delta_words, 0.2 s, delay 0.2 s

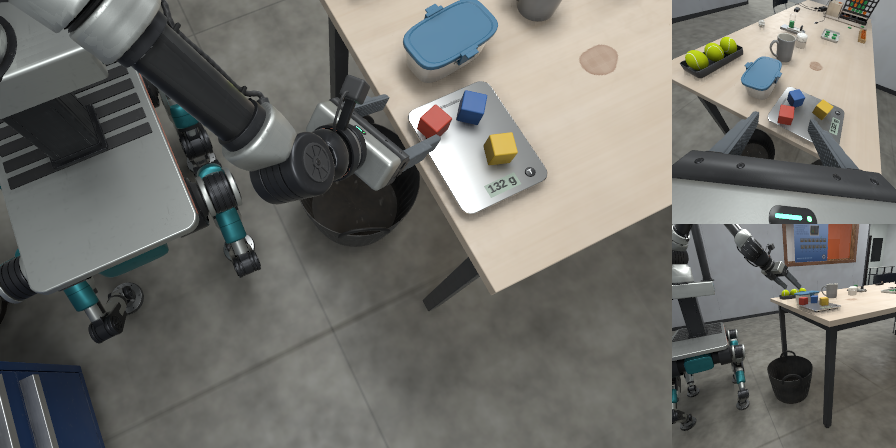R 103 651 372, 56 61 56, 72 -3 -69, 92. Camera 1520, 0 95 31, 100 0 0

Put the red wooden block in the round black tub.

R right 14 down 10 away 4 tipaway 1 cw 3 tipleft 1
